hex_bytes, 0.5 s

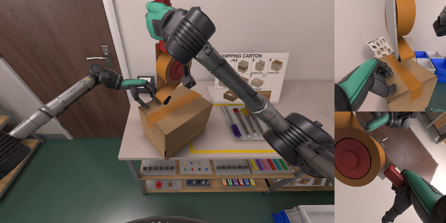R 17 101 453, 38 -7 92, -90 20 38, 45, tips 3 -20 118, 20 42 65, 6 38 66, -6 33 62, -13 27 68. L -68 388 423, 50 80 -33, -80 28 -53, 27, tips 15 -26 124, 21 -68 125, 4 -68 125, -12 -69 122, -28 -71 109. Base. Head 0 45. Camera 1432, 0 72 69, 100 0 0

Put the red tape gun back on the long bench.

8357209947E7884851855800800800800800800800800800800800800800800800800800800800800800913800800800800800800800800800800800800800800800800800800800800
